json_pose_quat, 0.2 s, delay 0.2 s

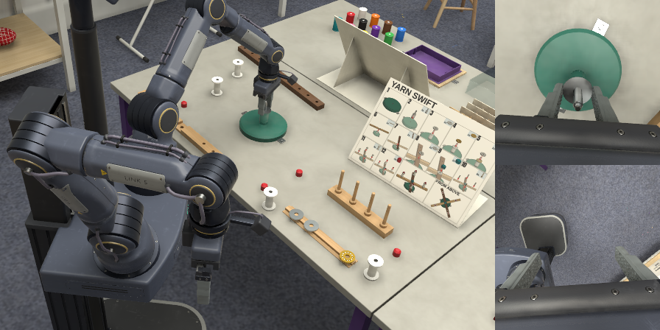R 288 -397 414, 0 0 -100, 0 -100 0, 110. L 362 585 84, 0 0 -100, -42 -91 0, 42. Base. Camera 357 -1062 1260, -2 75 -66, 99 8 7
{"right": {"position": [0.288, -0.397, 0.414], "rotation": [0.000, 1.000, 0.000, -0.001], "gripper": 0.110}, "left": {"position": [0.362, 0.585, 0.084], "rotation": [0.001, -0.976, 0.217, -0.001], "gripper": 0.042}, "base": [0.000, 0.000, 0.000]}

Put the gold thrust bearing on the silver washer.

{"left": {"position": [0.362, 0.586, 0.083], "rotation": [0.003, -0.976, 0.216, 0.000], "gripper": 0.057}}
